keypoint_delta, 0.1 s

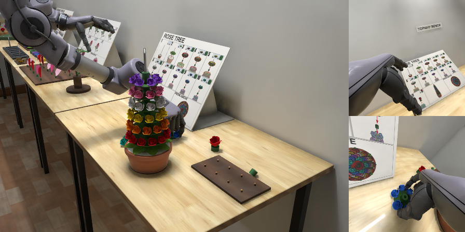R -16 453 928, 3 100 7, 91 1 -42, 33, tips 15 13 124, 23 79 125, 5 44 71, -11 40 63, -27 38 56. L -288 211 1258, 64 75 -16, -74 56 -36, 96, tips 15 12 123, 26 -105 124, 5 -106 125, -16 -106 122, -40 -102 103. Base. Camera 468, 0 39 92, 100 0 0

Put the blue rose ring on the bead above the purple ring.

R500500500514500494486500507t501508499i499491499m500500498r500500498l500500498 Lt500500500i500500500m500500500
